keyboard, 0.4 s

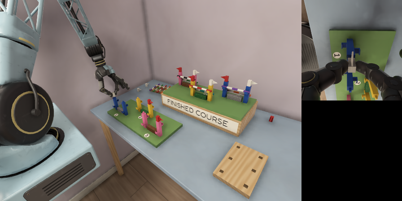R -289 404 853, 16 98 -9, 74 -6 67, 8, tips 0 -17 175, 30 95 176, 0 14 177, -30 95 176. Base. Camera 544, -6 50 87, 99 12 0

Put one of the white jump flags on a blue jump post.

> f5 x8
